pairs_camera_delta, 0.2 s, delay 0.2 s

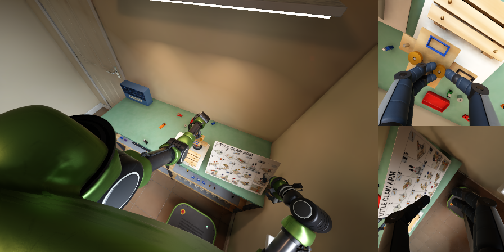R 385 301 617, 13 41 90, 21 88 -43, 41, tips 0 -30 145, 12 28 147, -12 29 147. L 50 87 1045, 11 61 78, -99 1 13, 13, tips 0 15 144, 12 -17 146, -12 -14 146. Base. Camera 1824, 0 -61 -79

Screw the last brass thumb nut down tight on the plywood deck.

R: position x=+0 y=+0 z=+0 rotation rx=+0.0 ry=+0.1 rz=+0.0 grip=+1 thumb thumb_x=+0 thumb_y=+1 thumb_z=+0 index index_x=+0 index_y=+0 index_z=+0 middle middle_x=+0 middle_y=+1 middle_z=+0 | L: position x=+0 y=-1 z=+1 rotation rx=-0.3 ry=+4.1 rz=+5.6 grip=-13 thumb thumb_x=+0 thumb_y=-20 thumb_z=-9 index index_x=+0 index_y=+21 index_z=-9 middle middle_x=+0 middle_y=+16 middle_z=-7 | base forward=+0 left=+0 turn_left=+0.0
